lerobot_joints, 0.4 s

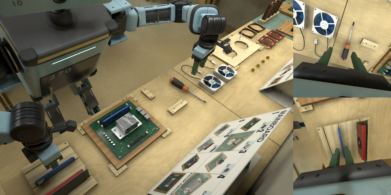R joints 137 56 -98 124 -79 90 154, 418 -241 97, 0 0 -100, 100 5 0, 16. L joints 113 76 -66 110 95 -108 -138, 434 428 131, 0 0 -100, 14 -99 0, 59. Torso joints 371. Base. Camera 779 -249 721, -45 49 -75, 66 74 8
{"right_j1.pos": 136.9, "right_j2.pos": 56.4, "right_j3.pos": -98.3, "right_j4.pos": 124.3, "right_j5.pos": -78.8, "right_j6.pos": 89.8, "right_j7.pos": 154.0, "right_grip.pos": 14, "left_j1.pos": 113.4, "left_j2.pos": 76.2, "left_j3.pos": -65.5, "left_j4.pos": 110.2, "left_j5.pos": 95.2, "left_j6.pos": -107.9, "left_j7.pos": -137.6, "left_grip.pos": 54, "t1.pos": 371.2, "forward.pos": 0.0, "left.pos": 0.0, "turn_left.pos": 0.0}

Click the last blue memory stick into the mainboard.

{"right_j1.pos": 134.2, "right_j2.pos": 57.4, "right_j3.pos": -99.6, "right_j4.pos": 125.0, "right_j5.pos": -82.2, "right_j6.pos": 87.8, "right_j7.pos": 156.2, "right_grip.pos": 14, "left_j1.pos": 113.4, "left_j2.pos": 76.2, "left_j3.pos": -65.5, "left_j4.pos": 110.2, "left_j5.pos": 95.2, "left_j6.pos": -107.8, "left_j7.pos": -137.6, "left_grip.pos": 54, "t1.pos": 371.7, "forward.pos": 0.1, "left.pos": 0.0, "turn_left.pos": 0.0}
